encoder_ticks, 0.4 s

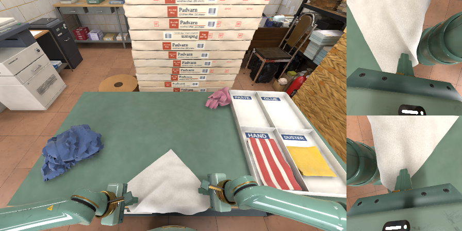R joints 21 50 -71 124 41 -61 -4, 274 -114 838, 24 43 -87, 96 0 27, 0. L joints 21 59 -78 128 34 -55 1, 240 149 838, 24 -42 -88, -96 0 -26, 0. Torso joints 418. Base. Head 0 48. Camera 120 0 1454, 67 0 -74, 0 -100 0
2284,2617,1236,3457,2520,1355,2001,0,2285,2715,1164,3509,2430,1425,2055,0,418,0,0,2048,2049,2593

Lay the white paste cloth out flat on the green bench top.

2283,2615,1235,3453,2521,1355,2001,0,2287,2714,1164,3507,2432,1426,2053,0,418,0,0,2048,2048,2593
